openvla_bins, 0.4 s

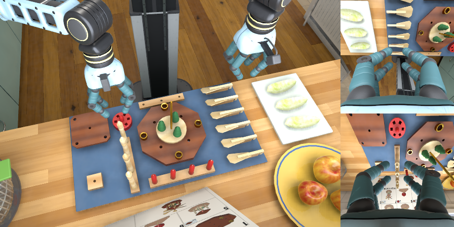R -137 -19 647, 6 69 72, 97 -22 12, 29, tips 19 -23 131, 19 23 131, -19 23 131, -19 -23 131. L 185 -114 657, 0 51 86, -97 22 -13, 20, tips 19 18 131, 19 -18 131, -19 -17 131, -19 18 131. Base. Camera 738, 0 -51 -86

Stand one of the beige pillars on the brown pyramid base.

128 136 142 128 128 128 67 128 128 128 128 128 128 128 128 128 128 128 128 128 128 128 128 128 128 46 128 128 128 128 128 128 128 128 128 128 128 128 128 128 128
